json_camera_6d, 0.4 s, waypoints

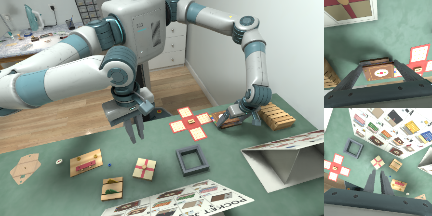R -82 94 538, 3 71 70, -85 39 -36, 18. L 349 70 842, -4 45 89, -97 21 -14, 119. Base. Camera 707, -4 -69 -72
{"right": {"position": [-0.082, 0.094, 0.538], "rotation": [0.530, 0.585, -0.614, -0.847, 0.393, -0.357], "gripper": 0.018}, "left": {"position": [0.349, 0.070, 0.842], "rotation": [0.248, 0.868, -0.430, -0.968, 0.206, -0.143], "gripper": 0.119}, "base": [0.000, 0.000, 0.000]}

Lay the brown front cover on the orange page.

{"right": {"position": [-0.125, 0.115, 0.563], "rotation": [0.502, 0.600, -0.623, -0.864, 0.374, -0.337], "gripper": 0.095}, "left": {"position": [0.350, 0.061, 0.836], "rotation": [0.247, 0.865, -0.436, -0.968, 0.204, -0.144], "gripper": 0.128}, "base": [0.000, 0.000, 0.000]}
